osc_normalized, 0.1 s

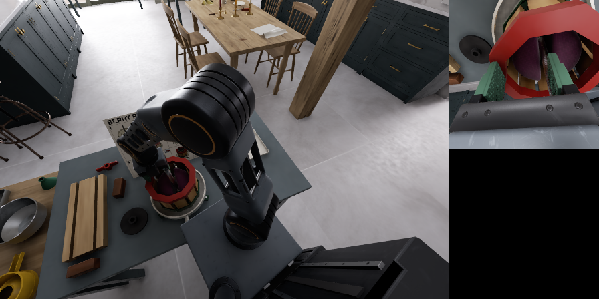R 374 178 962, -2 0 -100, -17 -99 0, 63. Base. Camera 0 127 1522, 48 -31 -82, -55 -84 0

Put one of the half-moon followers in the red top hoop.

[-0.001, -0.002, 0.062, 0.000, 0.000, 0.000, -0.35, 0.000, 0.000, 0.000]
